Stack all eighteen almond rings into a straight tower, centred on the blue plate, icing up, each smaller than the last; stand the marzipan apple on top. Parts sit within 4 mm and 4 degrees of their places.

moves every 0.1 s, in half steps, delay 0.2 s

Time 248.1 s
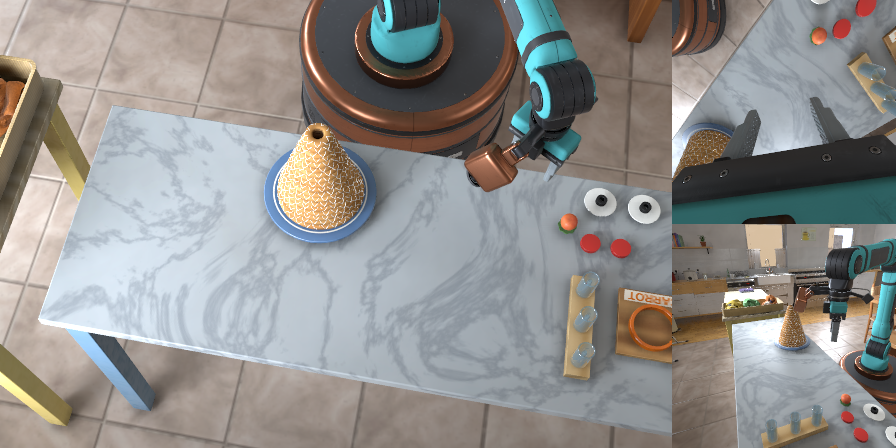C564 R590853445499600499572500430063

R528506497
R514500500500502497500
hold
hold
hold
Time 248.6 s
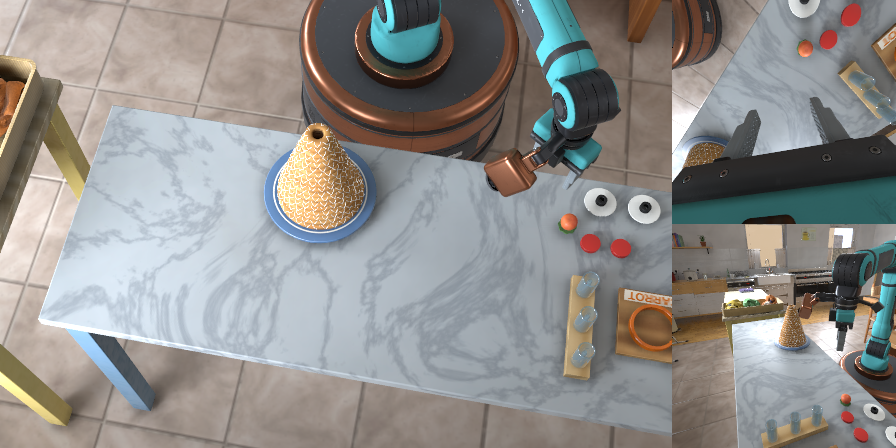C564 R595855444500600500569500428063

R499498501
hold
hold
hold
R497496503
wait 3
R501502501500500500497
R506508500
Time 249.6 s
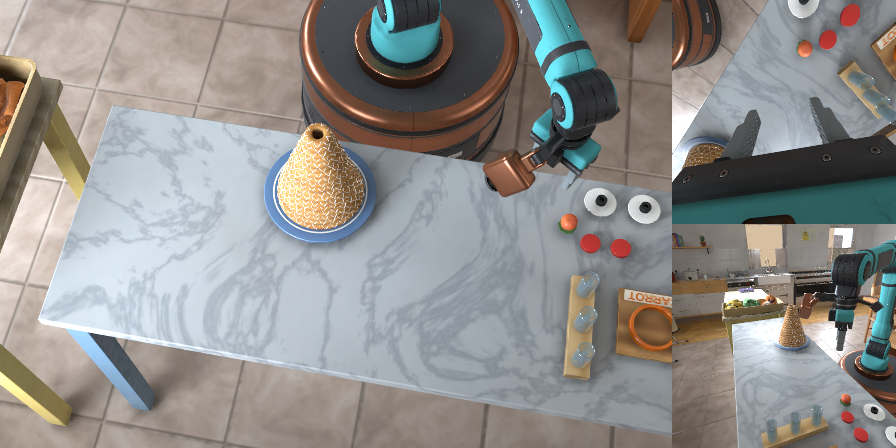C564 R595855444500600500569500428063

R516518498500502500497
R525528497
R535540498499504501497
R541552497499504501500
R547564497500506500500
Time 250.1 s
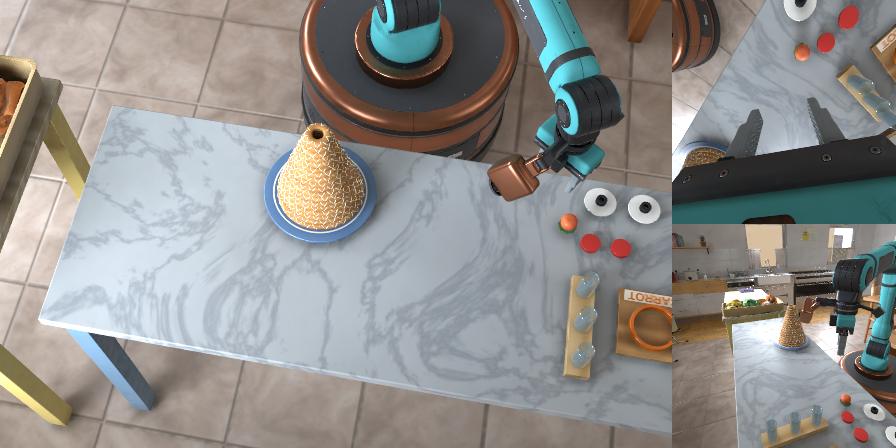C564 R599860443500600500568500427054

R546576493
R545582495500504500500
R540584497498504499500
R530580499498504499503
R521574500
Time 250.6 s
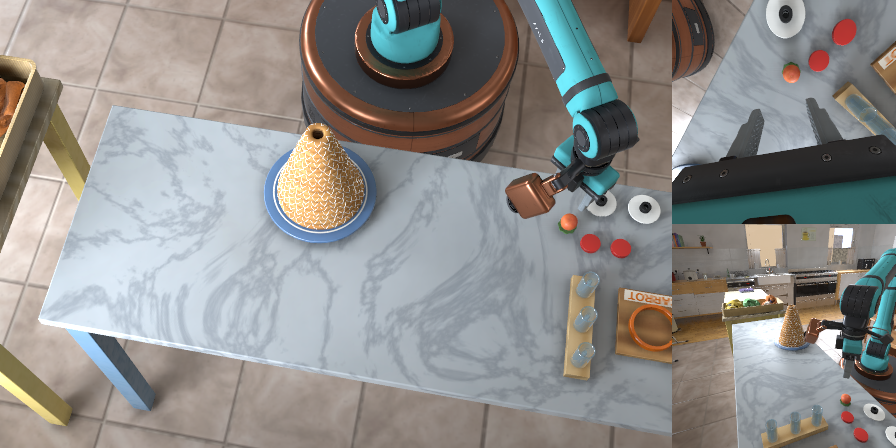C564 R610879441499600500565500424054

R514562499500500500497
R508550499
R506536500
R502524501
hold
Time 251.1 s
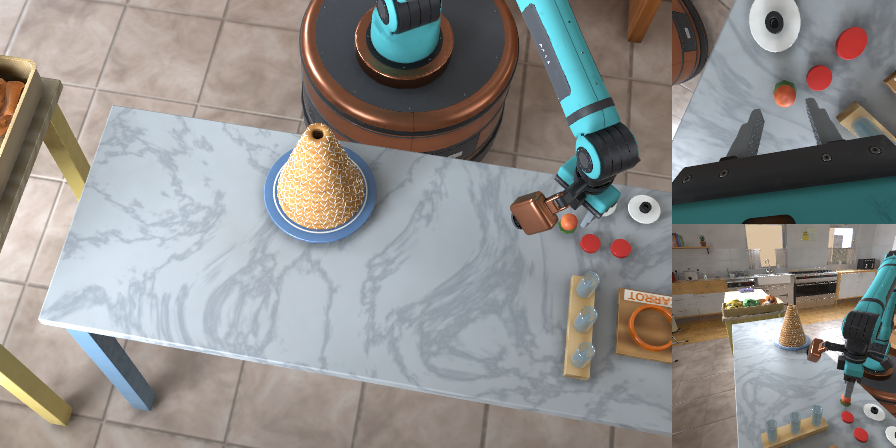C564 R613891441499600500565501424053

R499502502
R499498502498500499503
hold
R500496503500500500497
hold
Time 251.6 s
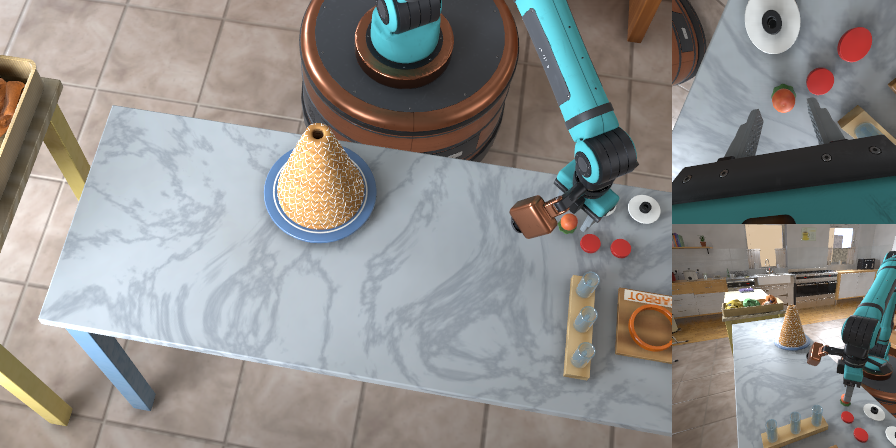C564 R613893441500600500565500424056

hold
hold
R497498503
R497502503
R496506502500500500503
R497508500
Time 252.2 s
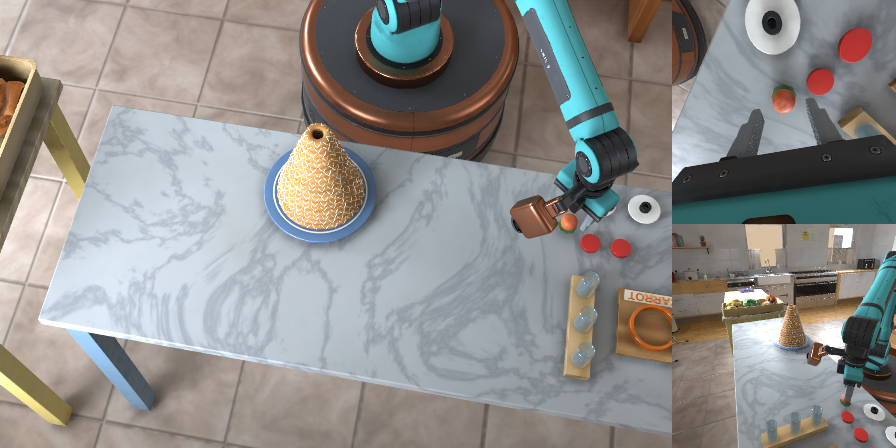C564 R613893441499600500565500424054

R497508500500500500497
R499510502
R497510503498500499497
R499510504
R497508503
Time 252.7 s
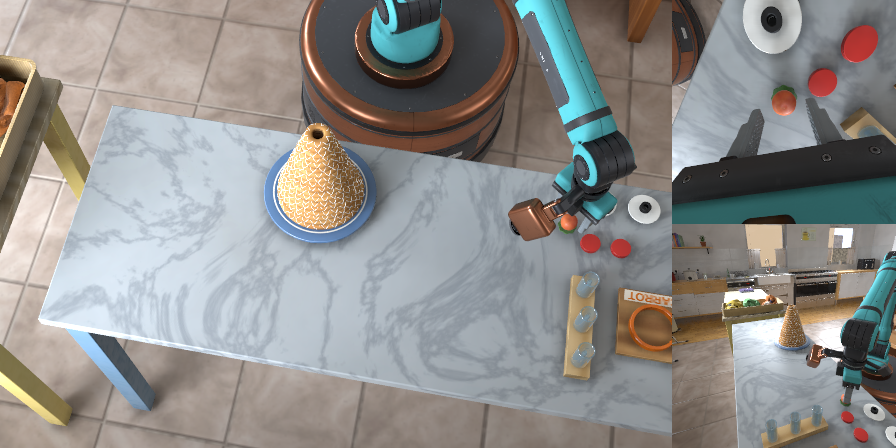C564 R613896441499600500565500424052

R497510503
R497510503
R499510502
R500510503
R500510500
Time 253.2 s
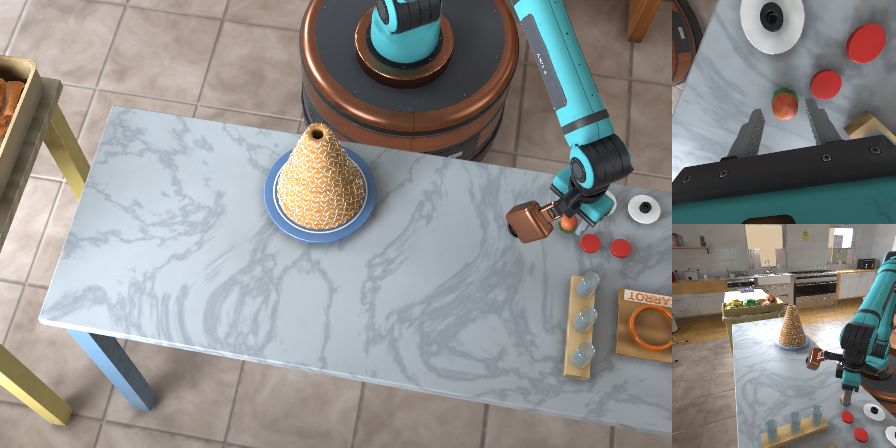C564 R612899441500600500565500424052

R500510503
R499508502
R500508503
hold
hold
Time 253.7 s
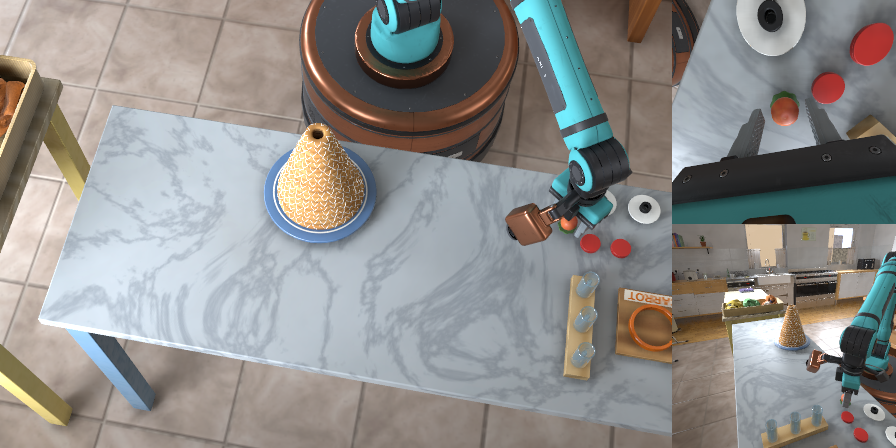C564 R612902441500600500565500424052

hold
R499498502500500500497
hold
hold
R499496502500500500497
hold
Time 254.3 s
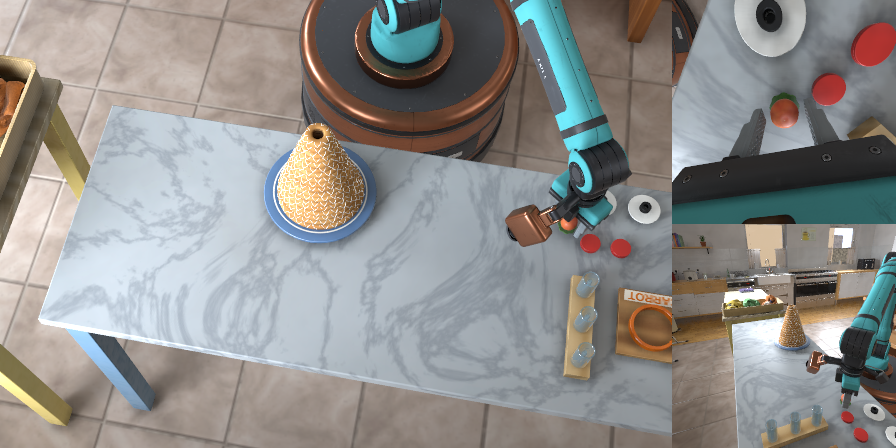C564 R613902441500600500565500424049

R500496503500500500497
hold
R500498503500500500497
hold
R499498502500500500497
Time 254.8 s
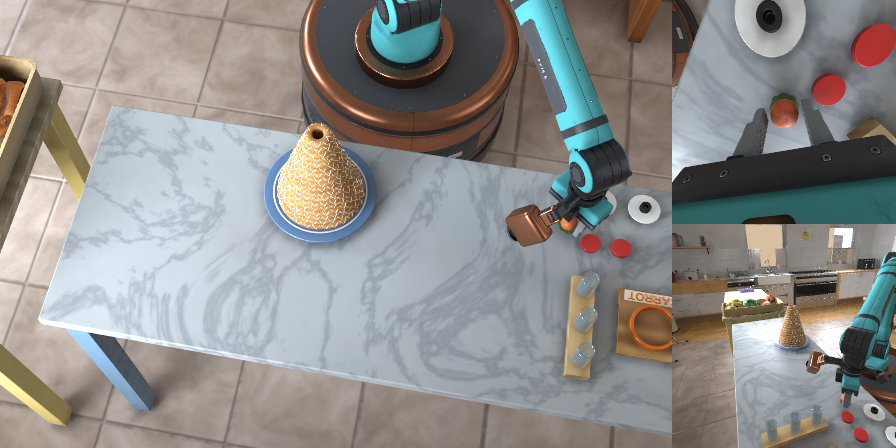C564 R613902441500600500565500424040

hold
R499496502500500500497
hold
R499496502500500500497
hold
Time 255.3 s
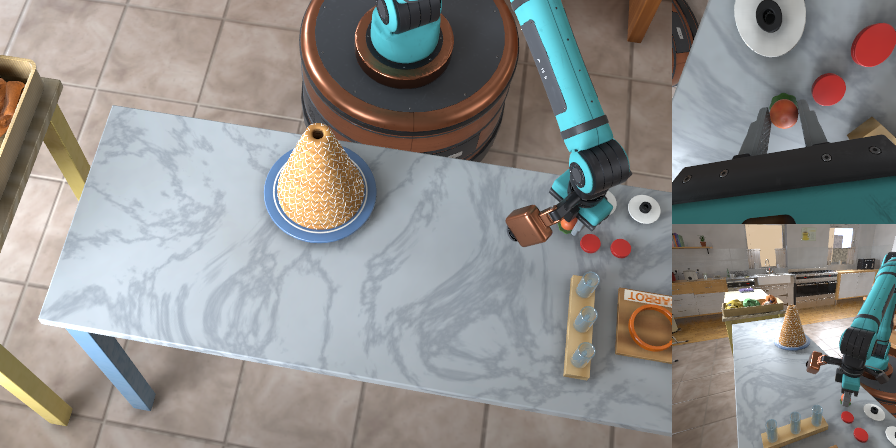C564 R613902441500600500565500424032

R499496502500500500497
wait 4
R499490502
R499480502
R499462504
R499446504
R497428503
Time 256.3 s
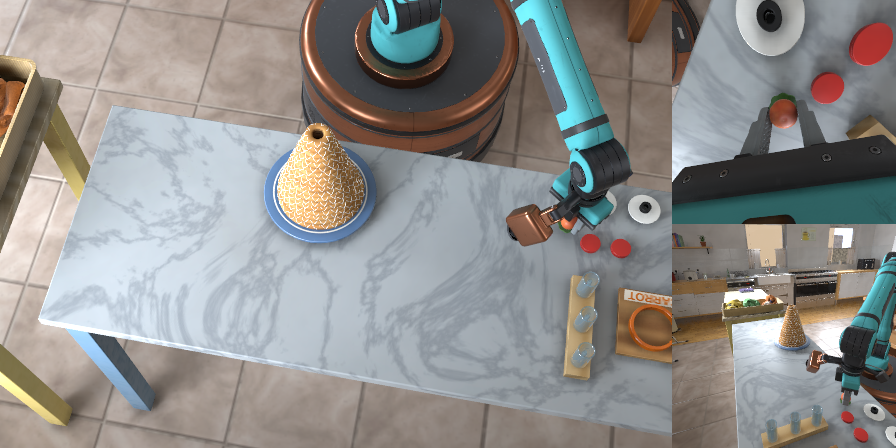C564 R613900441499600500565501424032

R494414500
R485396503
R474384506
R454384511
R438390511
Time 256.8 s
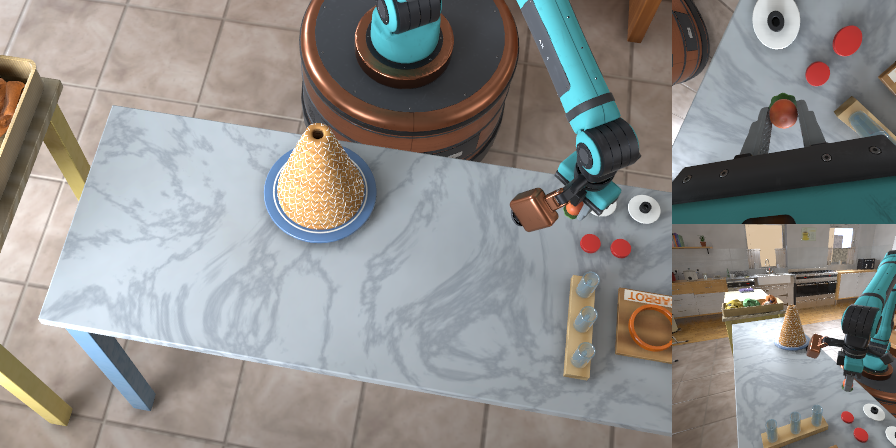C564 R610878441500600500565500424032

R423404513500496500500
R415408514500492500500
R411412518500488500500
R409410518499488501500
R406414519499486501500
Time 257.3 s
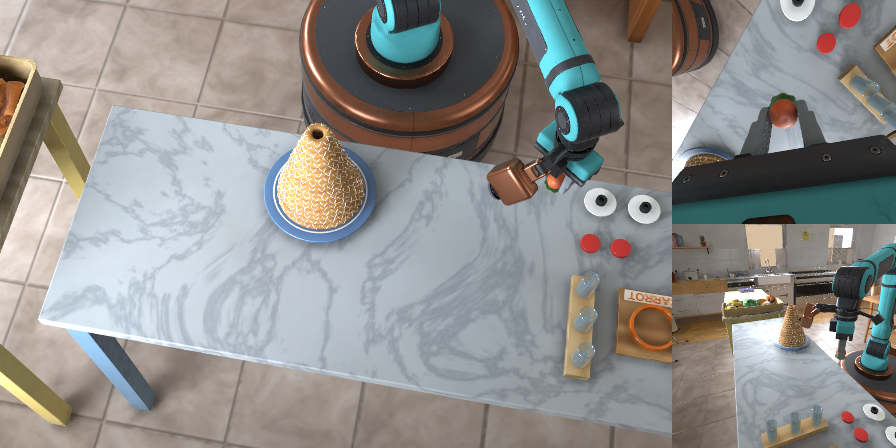C564 R594858444500600500568500427032

R404420519499486501500
R398428517500486500500
R396434516500486500500
R390444516500486500500
R385450521500484500500
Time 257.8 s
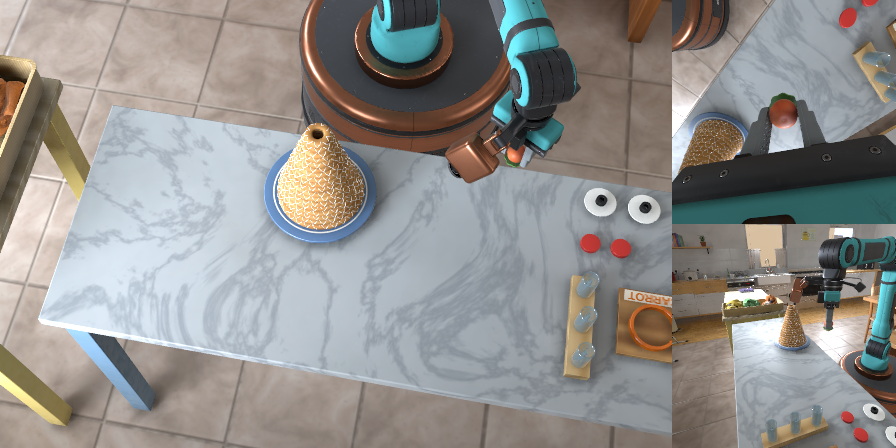C564 R572841447500600499576500435032

R380462522501486502500
R378470523501486502500
R378482521500486503500
R378490522498484501500
R377496522498486501500
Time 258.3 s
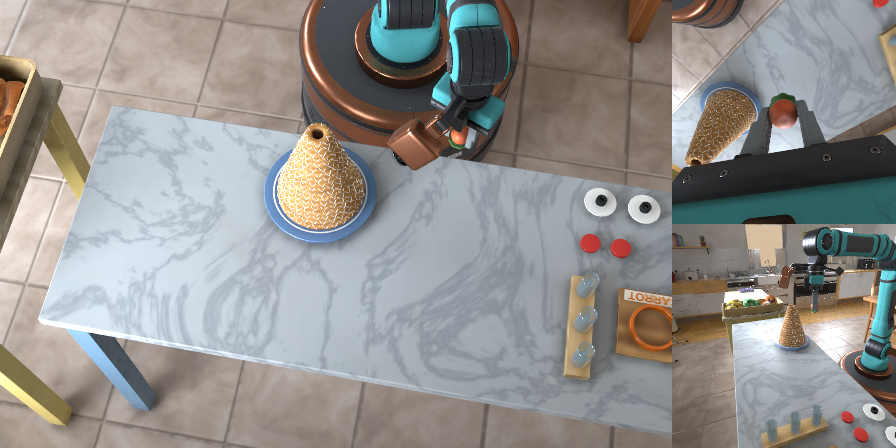C564 R546833451500600500583500444032

R374498523500486500500
R375500523501486502500
R378502521501486502500
R377502523499486503500
R378500521498488501500
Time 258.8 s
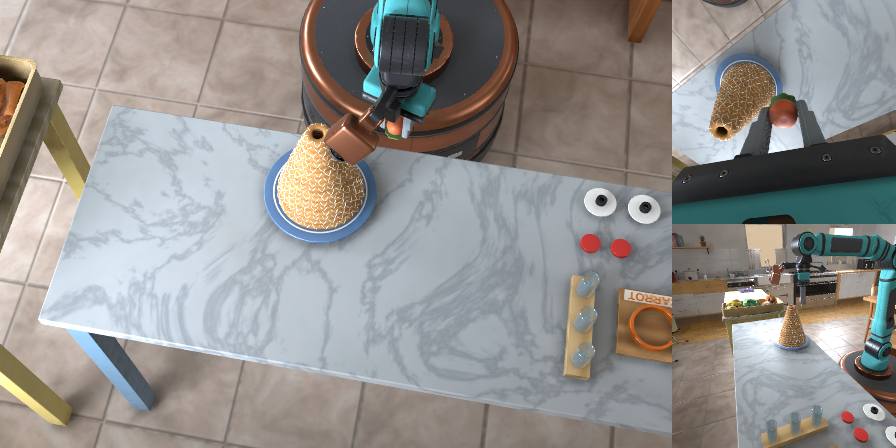C564 R518834456500600500589500454032

R387500521
R401500516500496500500
R420506513501498502500
R439510511
R462516508
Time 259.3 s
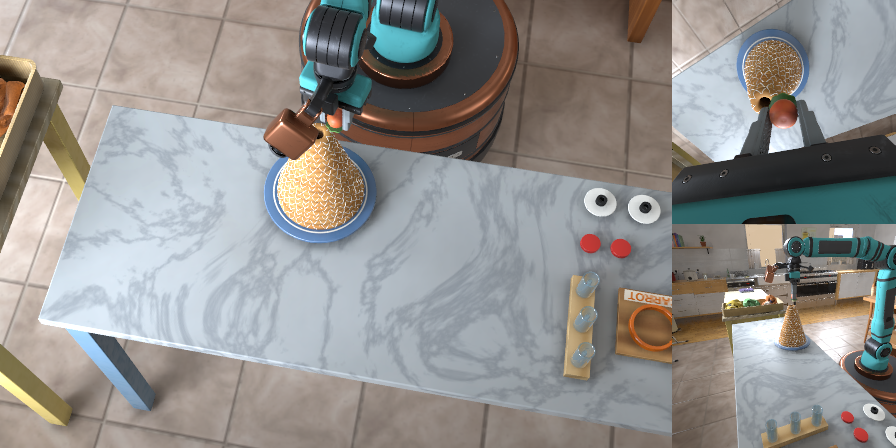C564 R494834459501600499591499459032

R481518506
R495516504
R501512502
R503508501
R501506502
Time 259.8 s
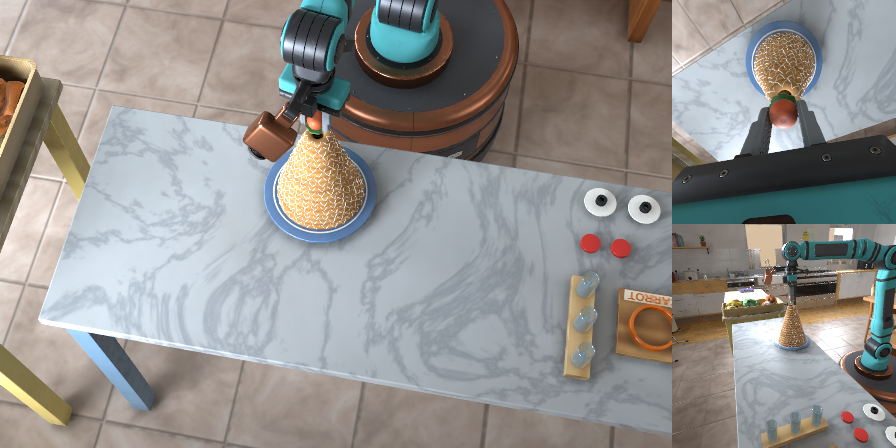C564 R489838460500600500591500459032

hold
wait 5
R503498501
hold
hold
hold
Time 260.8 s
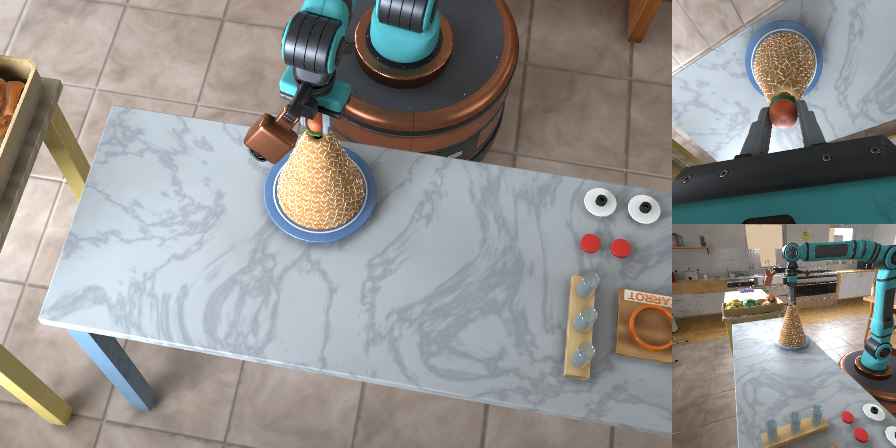C564 R489839460500600500591500459032

hold
R502500504
R500504504
R500506504
R499506503
R502504504
hold
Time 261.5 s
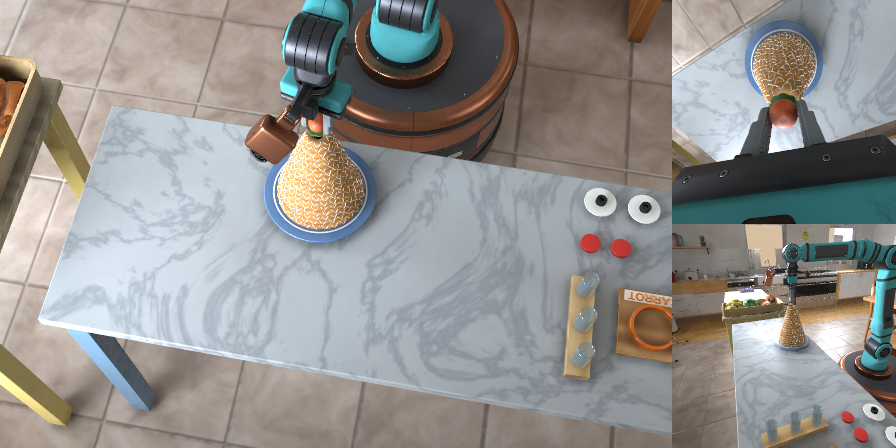C564 R489841461500600500591500459032

R502500504
R501500502
R500500500
R500500500
R500500500
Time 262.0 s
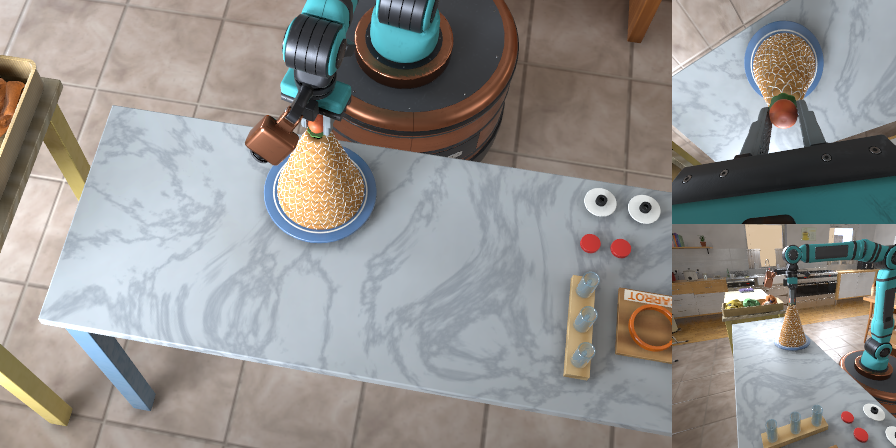C564 R489842461500600500591500459032

hold
R501500502
R501500502
R501502502
hold
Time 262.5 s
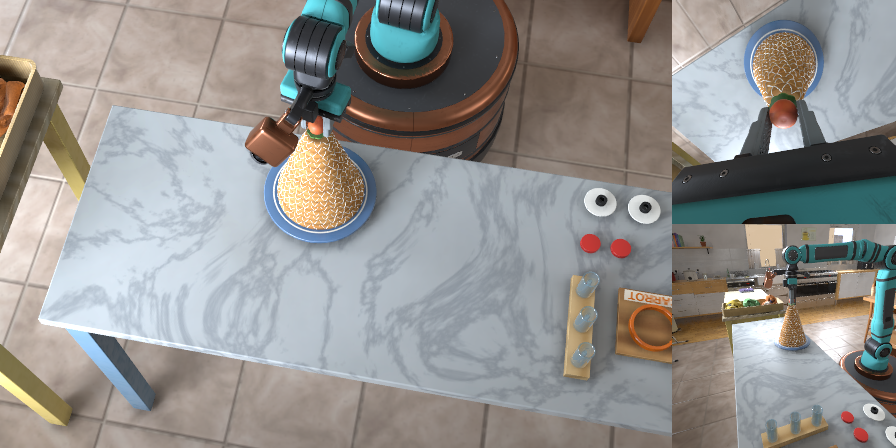C564 R489842461500600500591500459032

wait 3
R501498502
R501500502
R502500504
R502500504
R502500504
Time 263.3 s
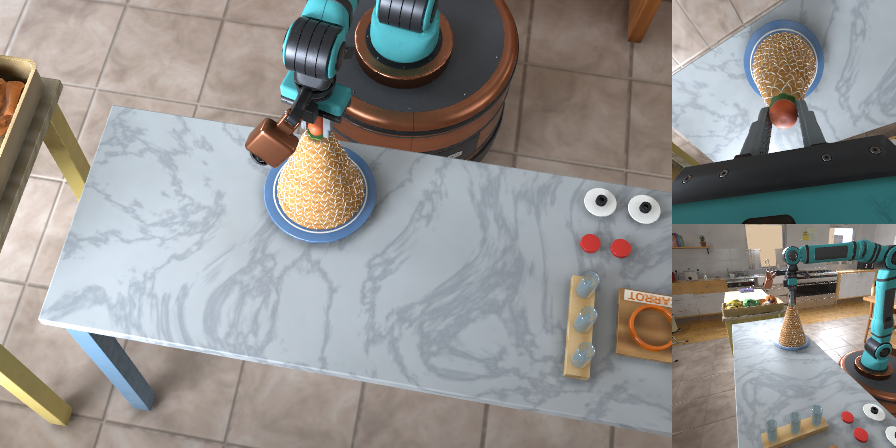C564 R489843460500600500591500459032

hold
R501502502
hold
R501502502
hold
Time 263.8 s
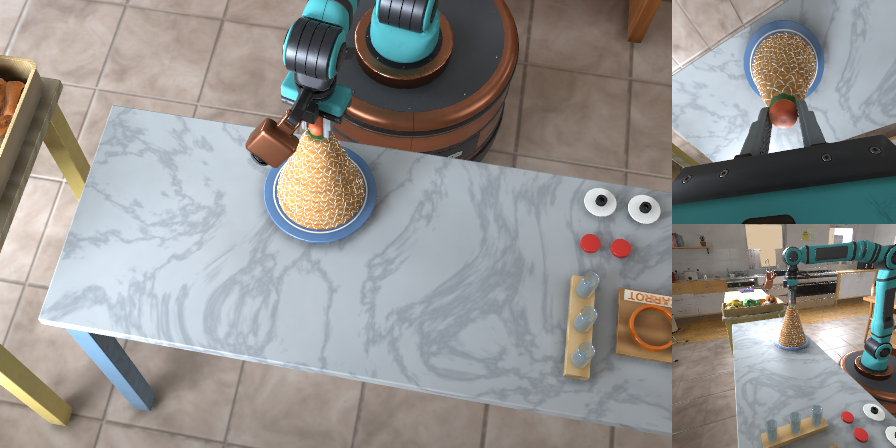C564 R489844461500600500591500459032

R499500503
R499500503
hold
R501500502
R501500502
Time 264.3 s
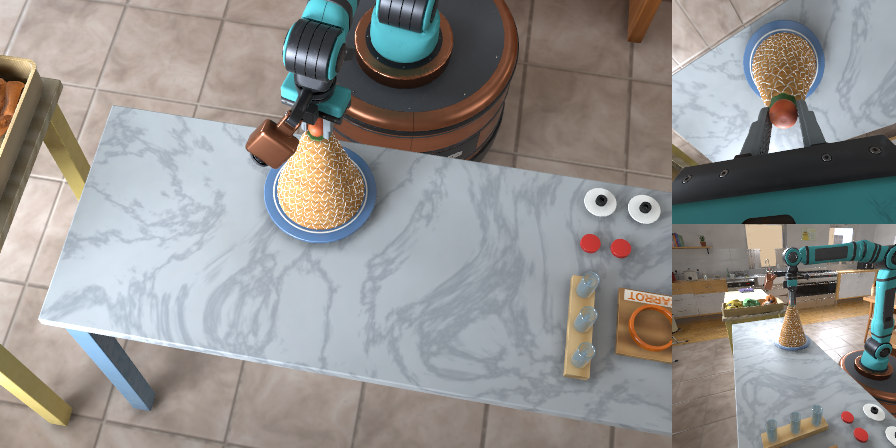C564 R489844461500600500591500459032

hold
R501500502
R501498502
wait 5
R501498502500500500528
hold
hold
hold
hold
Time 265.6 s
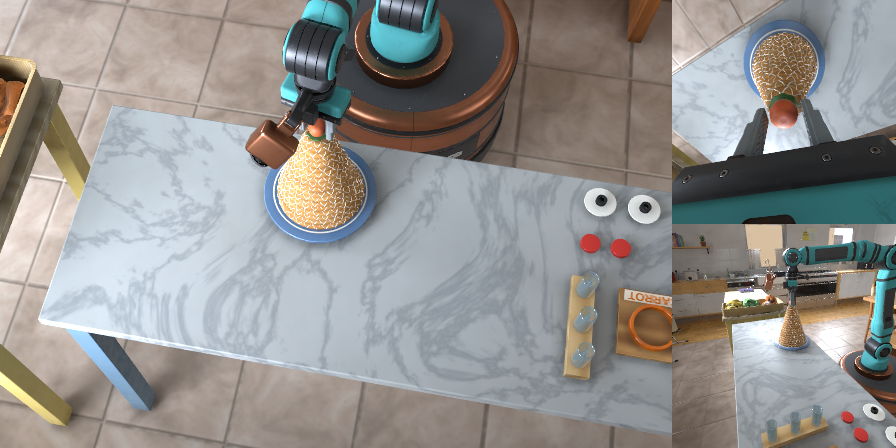C564 R489844461500600500591500459060

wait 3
R501490502500500500540
R501482502500500500540
R501468502500500500540
R502458504500500500529
R502444504
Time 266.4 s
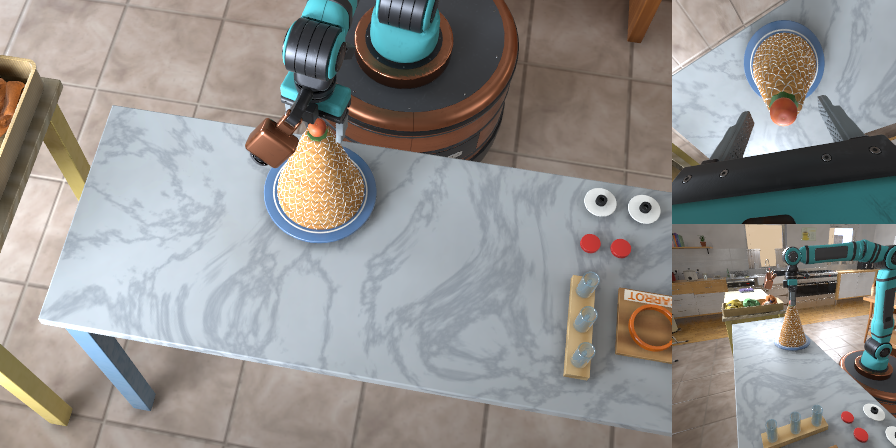C564 R489842461500600500591500459100

R503434503
R509422511
R517418523
R530430548
R539450568
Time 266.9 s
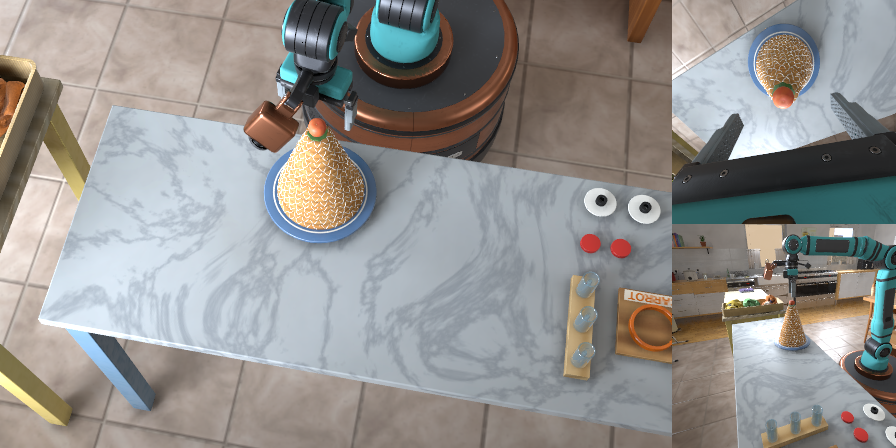C564 R491827462500600500591500459110

R546470582
R547476589
R549480590
R551478589
R553478588
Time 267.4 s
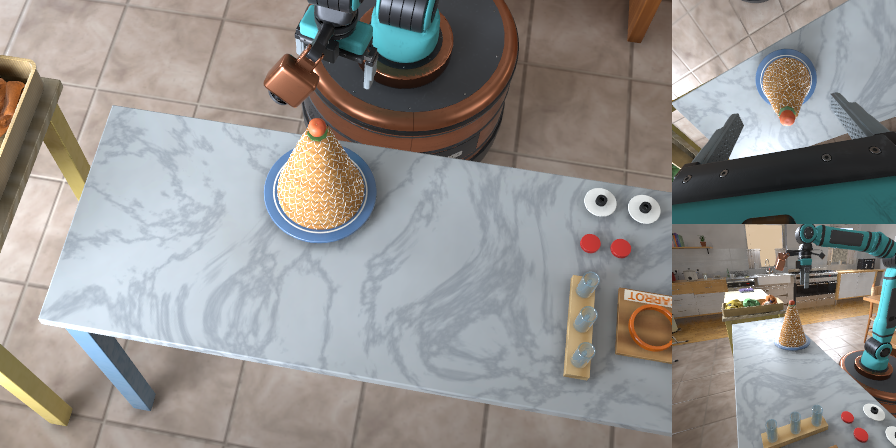C564 R500820479500600500591500459110

R550480587
R545482580
R539482570
R531484558
R526486548
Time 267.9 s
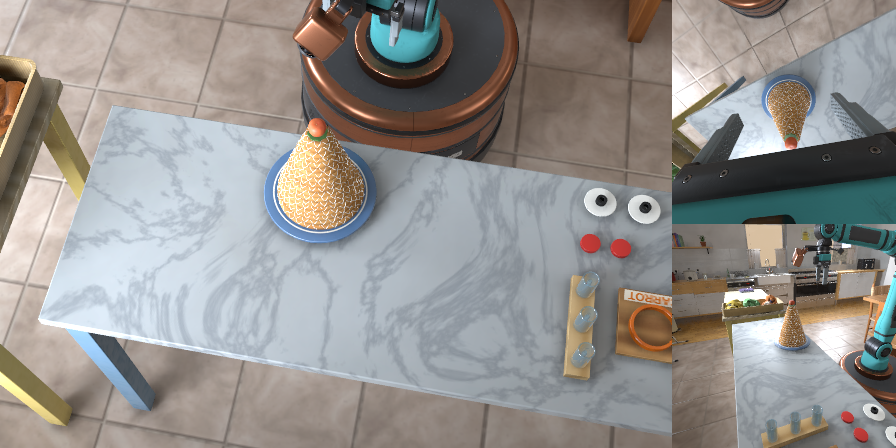C564 R511816497500600500591500459110

R521490537
R515494524
R508496514
hold
hold
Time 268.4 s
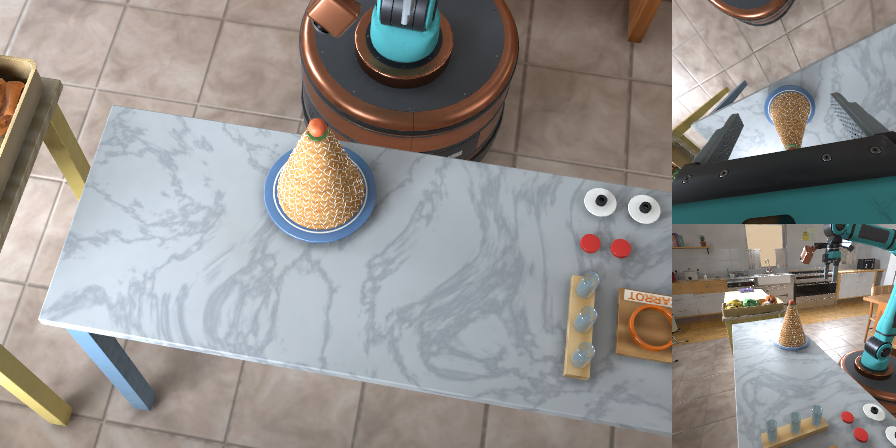C564 R515814505500600500591500459110

hold
hold
hold
hold
hold
